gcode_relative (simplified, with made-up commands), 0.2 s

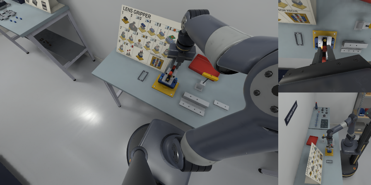R 406 206 178, 1 0 -100, 35 -94 1, 18. Base. Head 30 64. Camera -6 185 611, 38 22 -90, 50 -87 0

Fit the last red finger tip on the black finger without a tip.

G91 G1 X0.0 Y0.0 Z0.0 A0.0 B0.0 C0.0 S29.8
